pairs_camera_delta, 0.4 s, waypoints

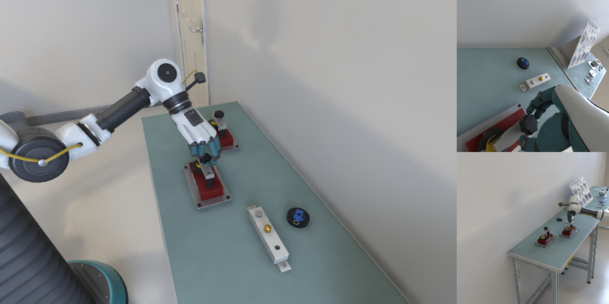R -63 12 683, 0 79 62, 77 40 -50, 35, tips 16 21 125, 24 71 125, 6 70 124, -10 42 56, -22 42 51. Base. Camera 548, 0 -79 -62

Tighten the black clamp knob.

position x=+1 y=+0 z=+0 rotation rx=-0.1 ry=-41.3 rz=-32.7 grip=+1 thumb thumb_x=-1 thumb_y=+0 thumb_z=+0 index index_x=-1 index_y=+1 index_z=+0 middle middle_x=+0 middle_y=+1 middle_z=+1 ring ring_x=+0 ring_y=-2 ring_z=+8 little little_x=+1 little_y=-3 little_z=+7 | base forward=+0 left=+0 turn_left=+0.0
